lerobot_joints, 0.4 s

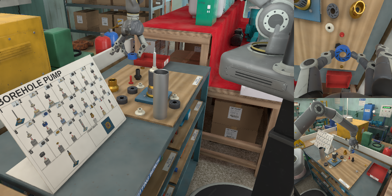R joints -16 47 -13 82 -2 59 -48, 709 83 171, 4 2 -100, 86 51 5, 46, tips 0 -36 176, 30 104 173, 0 33 178, -30 99 174. Torso joints 880. Base. Camera -238 860 546, 65 -60 -47, -68 -73 0
{"j1.pos": -15.6, "j2.pos": 46.7, "j3.pos": -13.2, "j4.pos": 81.6, "j5.pos": -2.1, "j6.pos": 59.1, "j7.pos": -48.2, "grip.pos": 30, "thumb_x.pos": 0.0, "thumb_y.pos": -36.0, "thumb_z.pos": 175.6, "index_x.pos": 30.3, "index_y.pos": 103.5, "index_z.pos": 172.7, "middle_x.pos": 0.0, "middle_y.pos": 33.0, "middle_z.pos": 177.8, "ring_x.pos": -30.3, "ring_y.pos": 99.1, "ring_z.pos": 174.2, "t1.pos": 879.8, "forward.pos": 0.0, "left.pos": 0.0, "turn_left.pos": 0.0}

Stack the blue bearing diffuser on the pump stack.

{"j1.pos": -20.9, "j2.pos": 32.7, "j3.pos": -14.5, "j4.pos": 96.1, "j5.pos": -4.7, "j6.pos": 59.3, "j7.pos": -44.5, "grip.pos": 20, "thumb_x.pos": 0.0, "thumb_y.pos": -26.3, "thumb_z.pos": 173.5, "index_x.pos": 30.3, "index_y.pos": 100.2, "index_z.pos": 173.8, "middle_x.pos": 0.0, "middle_y.pos": 19.0, "middle_z.pos": 174.0, "ring_x.pos": -30.3, "ring_y.pos": 94.9, "ring_z.pos": 176.6, "t1.pos": 879.8, "forward.pos": 0.1, "left.pos": 0.0, "turn_left.pos": 0.0}
